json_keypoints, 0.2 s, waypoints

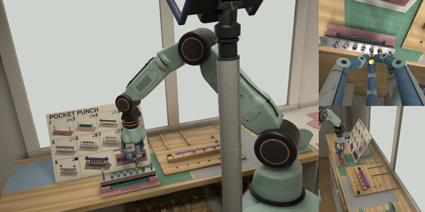R 422 307 120, 0 -1 -100, -52 -86 0, 9, tips 0 -13 146, 11 6 146, -11 6 146. Base. Camera -601 646 787, 84 -38 -38, -44 -90 -7
{"arm": {"points": [421.4, 307.6, 240.5, 429.3, 319.4, 120.4, 414.1, 294.3, 120.5], "thumb": [0.0, -12.8, 145.7], "index": [11.5, 6.1, 145.7], "middle": [-10.8, 5.8, 146.0]}, "base": [0.0, 0.0, 0.000]}

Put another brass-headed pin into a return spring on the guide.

{"arm": {"points": [422.3, 309.5, 235.9, 426.7, 316.4, 115.7, 416.3, 299.3, 116.0], "thumb": [0.0, -8.0, 143.8], "index": [4.2, 2.5, 141.8], "middle": [-3.8, 1.7, 142.1]}, "base": [0.0, -0.5, 0.000]}
